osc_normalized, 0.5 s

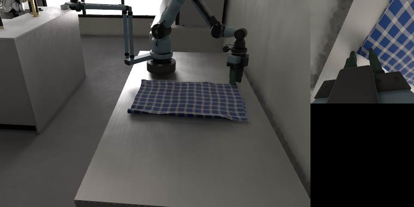R 387 125 28, 8 -5 -100, -4 -100 5, 34. Camera 1011 -885 540, -67 56 -49, 64 77 0

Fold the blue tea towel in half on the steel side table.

[-0.003, 0.000, -0.047, -0.010, -0.010, 0.001, 0.27]
